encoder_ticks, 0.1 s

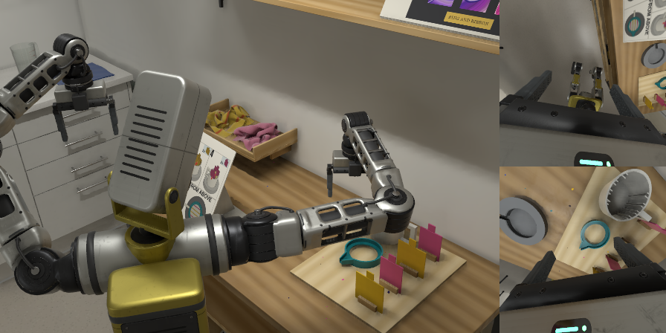R joints 70 91 -55 92 91 -105 16, 342 -534 200, 0 1 -100, -26 -96 -1, 110. L joints 139 26 -95 75 -49 116 -122, 383 127 462, 0 0 -100, 0 -100 0, 110. Torso joints 393. Base. Camera -844 -74 1026, 85 -13 -50, -18 -98 -6
2846,3084,1422,3091,3087,852,2233,110,3627,2340,971,2906,1487,3363,655,110,393,0,0,2048

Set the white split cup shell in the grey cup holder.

2830,3055,1418,2971,3039,875,2142,110,3627,2340,970,2906,1487,3364,655,110,393,0,0,2048
